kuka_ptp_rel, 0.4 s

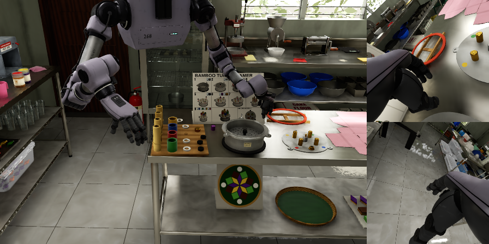R joints 11 30 122 48 -92 -12, 481 -310 333, 0 0 -100, 82 57 0, 96, tips 15 -12 123, 26 105 124, 5 106 125, -16 106 122, -40 102 103. L joints -28 34 108 -1 -99 125, 215 533 126, 0 2 -100, 40 -91 -1, 40, tips 15 -19 124, 23 -74 126, 5 -75 126, -11 -40 66, -27 -38 60. Torso joints 625. Base. Camera 1364 -589 806, -79 43 -43, 48 88 0

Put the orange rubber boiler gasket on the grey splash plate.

R: PTP_REL {A1 0.02, A2 -0.14, A3 0.01, A4 -0.09, A5 -0.06, A6 -0.02}
L: PTP_REL {A1 -0.07, A2 11.87, A3 -13.63, A4 15.23, A5 9.99, A6 6.90}
L: GRIP(40.2)
